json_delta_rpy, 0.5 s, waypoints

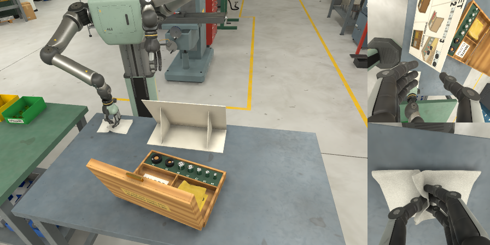R 437 -53 19, 0 2 -100, 1 100 2, 0, tips 0 -12 144, 23 -1 145, 0 6 147, -23 -4 145. L 475 248 387, 24 0 -97, 97 0 24, 44, tips 0 31 145, 23 -30 146, 0 -30 146, -23 -30 147. Base. Camera 1614 489 919, -79 -8 -61, -5 100 -7

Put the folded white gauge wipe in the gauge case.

{"right": {"position": {"x": 13.2, "y": -15.2, "z": 186.2}, "rotation": {"roll": -0.2, "pitch": 0.2, "yaw": -0.5}, "thumb": {"thumb_x": 0.0, "thumb_y": 7.5, "thumb_z": -3.0}, "index": {"index_x": 0.0, "index_y": 0.2, "index_z": -0.2}, "middle": {"middle_x": 0.0, "middle_y": -7.0, "middle_z": -2.7}, "ring": {"ring_x": 0.0, "ring_y": -0.2, "ring_z": 0.4}}, "left": {"position": {"x": 0.0, "y": -0.1, "z": 0.0}, "thumb": {"thumb_x": 0.0, "thumb_y": -0.5, "thumb_z": 0.0}, "index": {"index_x": 0.0, "index_y": -0.1, "index_z": 0.0}, "middle": {"middle_x": 0.0, "middle_y": -0.3, "middle_z": 0.0}, "ring": {"ring_x": 0.0, "ring_y": 0.2, "ring_z": 0.0}}, "base": {"forward": 0.0, "left": -0.1, "turn_left": 0.0}}
